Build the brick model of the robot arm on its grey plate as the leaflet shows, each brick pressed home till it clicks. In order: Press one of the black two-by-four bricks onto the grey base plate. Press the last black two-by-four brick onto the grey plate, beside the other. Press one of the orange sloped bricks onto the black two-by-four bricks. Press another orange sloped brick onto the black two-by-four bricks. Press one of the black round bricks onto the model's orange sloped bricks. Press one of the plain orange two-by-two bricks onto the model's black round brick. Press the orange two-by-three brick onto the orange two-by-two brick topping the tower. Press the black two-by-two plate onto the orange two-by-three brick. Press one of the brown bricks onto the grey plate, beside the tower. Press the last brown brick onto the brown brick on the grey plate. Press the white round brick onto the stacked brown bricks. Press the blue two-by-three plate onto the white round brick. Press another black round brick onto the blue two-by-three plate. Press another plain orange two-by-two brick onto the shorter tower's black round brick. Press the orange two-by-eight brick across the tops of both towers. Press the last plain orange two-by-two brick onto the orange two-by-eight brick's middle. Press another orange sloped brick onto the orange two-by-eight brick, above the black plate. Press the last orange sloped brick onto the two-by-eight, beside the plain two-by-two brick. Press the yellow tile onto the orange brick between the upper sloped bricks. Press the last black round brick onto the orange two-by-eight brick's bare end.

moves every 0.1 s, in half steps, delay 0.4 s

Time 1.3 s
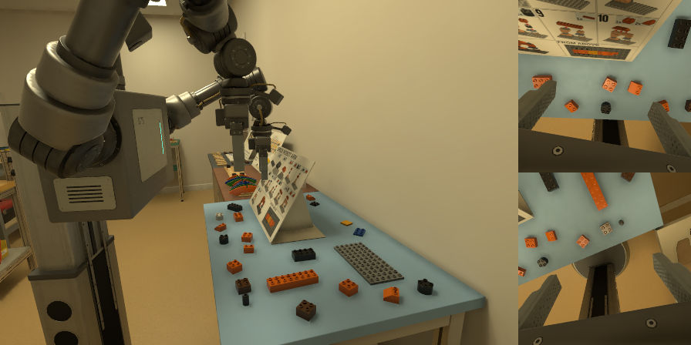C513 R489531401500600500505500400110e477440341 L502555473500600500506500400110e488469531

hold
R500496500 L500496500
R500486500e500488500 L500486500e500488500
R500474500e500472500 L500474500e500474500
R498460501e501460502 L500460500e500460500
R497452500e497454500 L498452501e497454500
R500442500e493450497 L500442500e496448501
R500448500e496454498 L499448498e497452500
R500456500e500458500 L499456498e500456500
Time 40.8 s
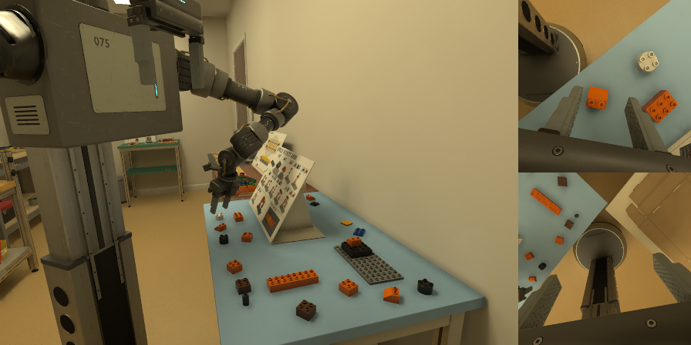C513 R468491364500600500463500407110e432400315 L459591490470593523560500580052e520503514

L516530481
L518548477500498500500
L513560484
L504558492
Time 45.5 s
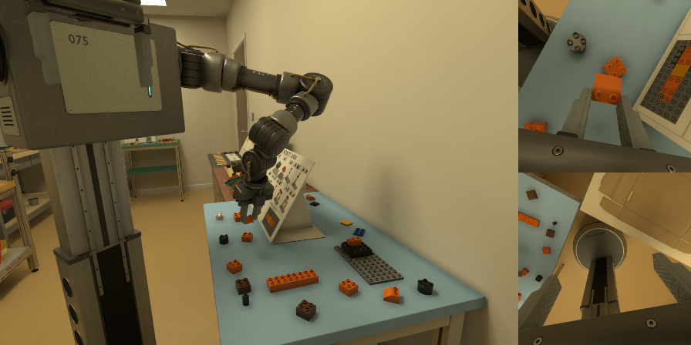C513 R448491347500600500440500420110e403400309 L489586452481593533587500550031e541493467

hold
hold
hold
hold
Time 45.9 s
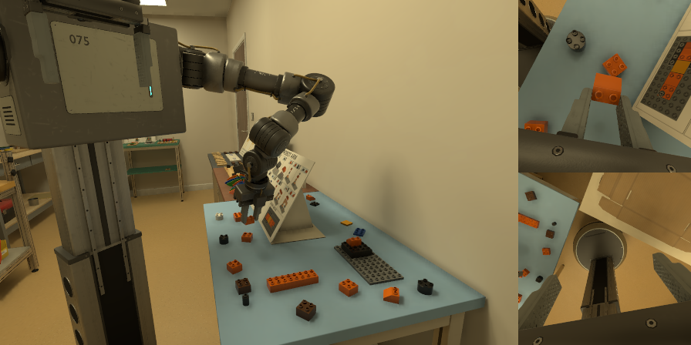C513 R449491348500600500440500420110e401400310 L490586453481593532587500549031e541493465

hold
L536500492500502500500
L574498480500506500500
L605494472500508500500
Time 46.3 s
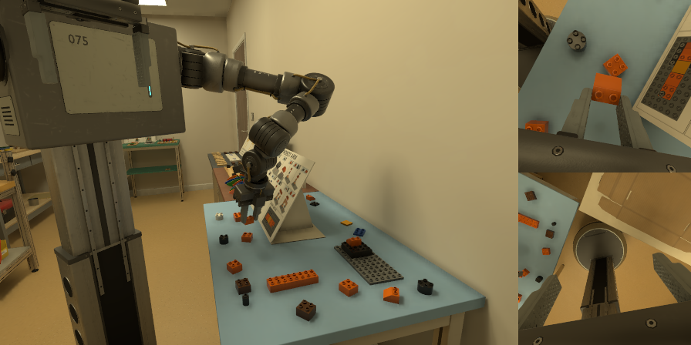C513 R449491348500600500440500420110e401400310 L489586452481593532587500549031e541493465

L614492471500510500500
L618490473499512498500
L617486475500514497500e505462487
L619484477502516499500e505448472
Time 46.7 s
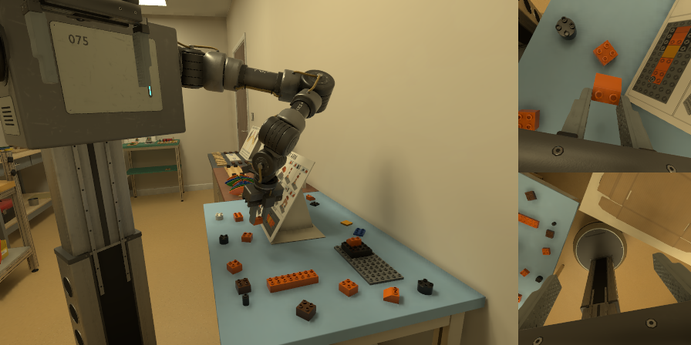C513 R449491348500600500440500420110e401400310 L496586451482593533588500548031e542490467

L620484476500516500500e503452463
L622490475499514498500e501470463
L617496475499514498500
L619504474499514498500
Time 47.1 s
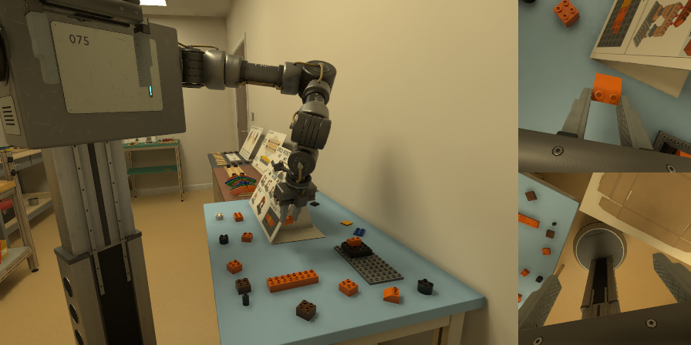C513 R449491348500600500440500420110e401400310 L519584446484593534591500541031e543483468

L617510478502514499500
L610522478502512499500
L592534481500510497500
L561536486
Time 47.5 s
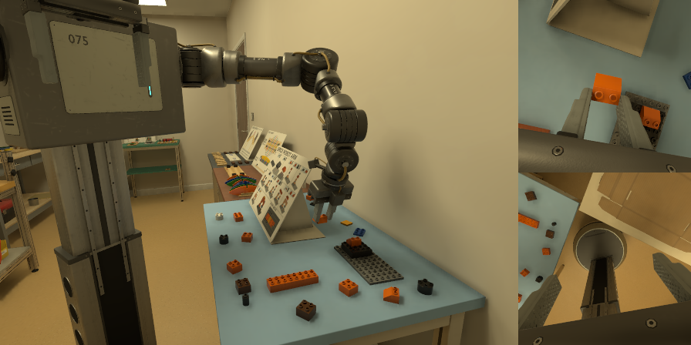C513 R449491348500600500440500420110e401400310 L544582441488593535595501531031e544476460

L530532494500504497500
L509522499
L501510502
hold
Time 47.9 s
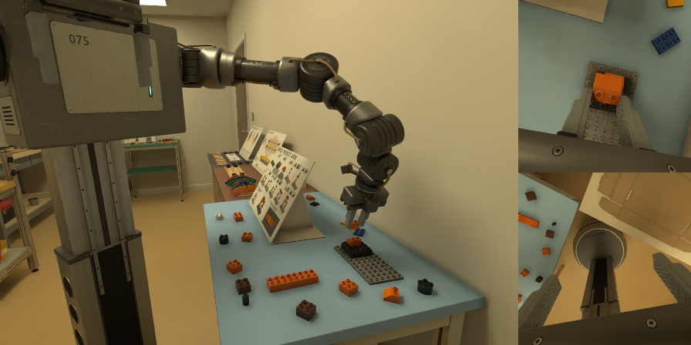C513 R449491348500600500440500420110e401400310 L568586436491593537597501523031e540482446

hold
hold
L499514496e494522495
L500528493e485540489
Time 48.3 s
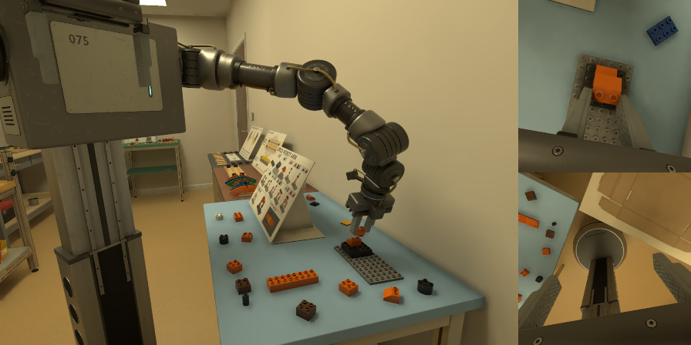C513 R449491348500600500440500420110e401400310 L570590436492593537598500522031e538488441

L498538497
L500536497
L500526500
L500524503497502500500
L499518506
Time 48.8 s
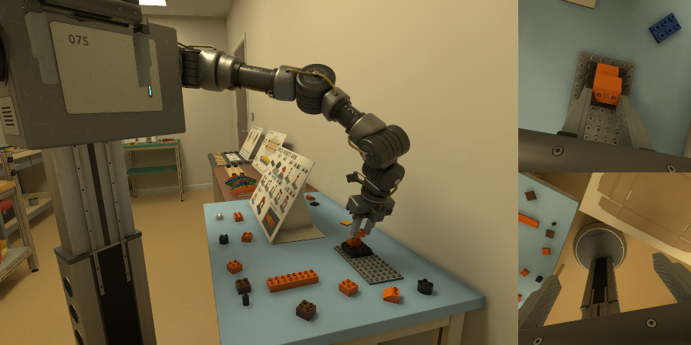C513 R449491348500600500440500420110e401400310 L570592435492593537598500522031e537491440

L499514508
L499514508
L499516506
L499518506
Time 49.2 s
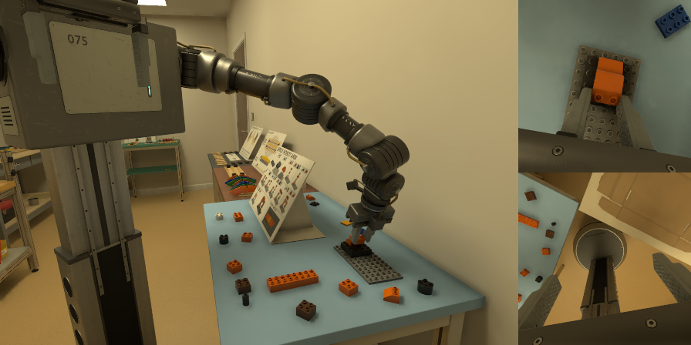C513 R448491347500600500440500420110e401400310 L570597434492592537598499522031e534497437

L499520506
L499522506
L501518502
hold
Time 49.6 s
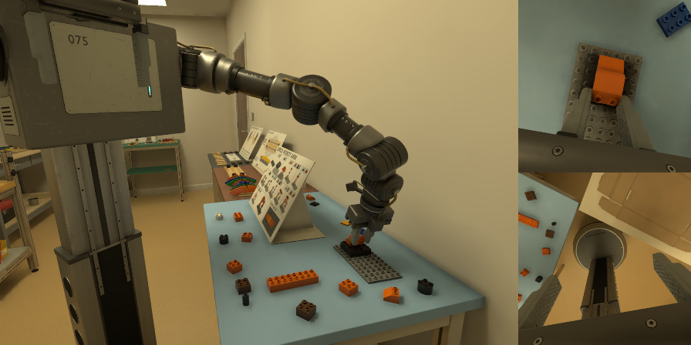C513 R448491348500600500440500420110e401400309 L570598435492593537598500521031e534497438

hold
L500504503
L500500503
L500498503
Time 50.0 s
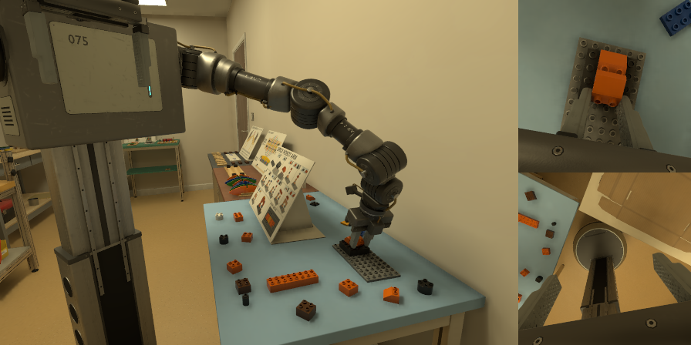C513 R449491348500600500440500420110e401400310 L570601435492593537598500521031e533500436

L501496502
hold
hold
hold
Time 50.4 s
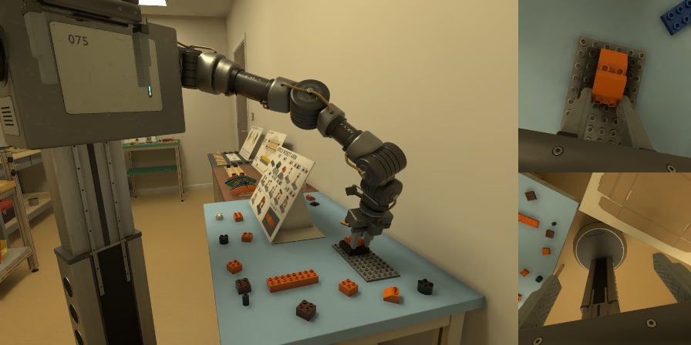C513 R449491348500600500440500420110e401400310 L570601435492593536598500521031e533500437

hold
L500498500
hold
hold
